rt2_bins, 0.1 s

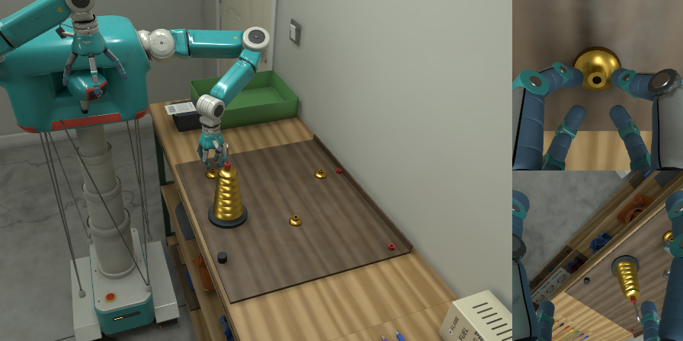R 352 51 453, 0 0 -100, 0 100 0, 126, tips 0 -73 123, 72 0 123, 0 72 123, -72 0 123. L 276 379 63, 0 0 -100, 72 -69 0, 35, tips 0 24 123, 25 0 123, 0 -24 123, -25 0 123. Base. Camera 1544 53 998, -75 29 -60, 34 94 3

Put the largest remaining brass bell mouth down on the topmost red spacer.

0 128 128 128 128 128 128 0 128 128 128 128 128 128 128 128 128 128 128 128 129 128 121 128 128 128 184 128 128 128 128 128 128 128 128 128 128 128 128 128 128 128
